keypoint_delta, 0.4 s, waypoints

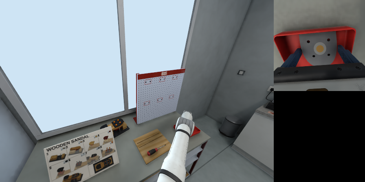R 499 822 726, 4 100 6, -38 -4 92, 100. Base. Camera 843, 0 43 90, 100 0 0

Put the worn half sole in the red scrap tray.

R500491500504500491496500509
